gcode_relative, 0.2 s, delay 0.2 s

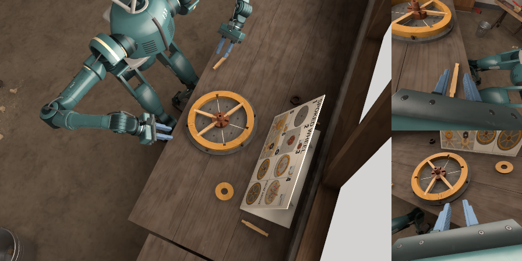R 447 -289 934, 45 54 -71, 77 -64 0, 28. L 319 174 859, 2 -77 -64, -100 -3 0, 32. Base. Camera 1000 -524 2081, -37 24 -90, 73 67 -12

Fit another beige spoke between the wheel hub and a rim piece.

T2 G91 G1 X0.4 Y0.6 Z-16.7
